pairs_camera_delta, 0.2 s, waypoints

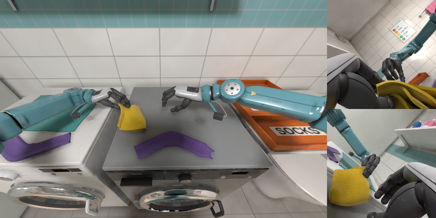R 23 -10 450, -56 51 65, -77 -60 -19, 26, tips 15 26 124, 21 67 126, 4 67 125. L -161 -13 470, 81 47 35, -59 60 55, 5, tips 17 -34 125, 22 -55 127, 9 -53 127. Base. Head 0 40. Camera 396, 0 -76 -65

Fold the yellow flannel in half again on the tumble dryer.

R: position x=+0 y=+0 z=+0 thumb thumb_x=+0 thumb_y=+0 thumb_z=+0 index index_x=+0 index_y=+0 index_z=+0 middle middle_x=+0 middle_y=+0 middle_z=+0 | L: rotation rx=+0.0 ry=+0.0 rz=+0.0 grip=-5 thumb thumb_x=+2 thumb_y=-36 thumb_z=-17 index index_x=-4 index_y=+27 index_z=-14 middle middle_x=-4 middle_y=+15 middle_z=-8 | base forward=+0 left=+0 turn_left=+0.0 | head pan=+0.1 tilt=+0.0
